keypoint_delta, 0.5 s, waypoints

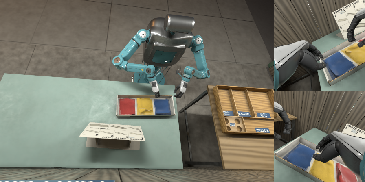R 314 1113 505, 38 91 -15, 4 -17 -98, 20, tips 15 29 124, 21 64 125, 4 64 125. L 466 1113 511, -33 93 -18, -3 17 98, 20, tips 15 -29 124, 21 -64 125, 4 -64 125. Base. Camera 2076, 11 90 42, 99 -13 0

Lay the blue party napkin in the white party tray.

R492492508499503525500496476t500486500i500515500m500515500 L509492507499503525501496479t500514500i500486500m500486500 B500500500
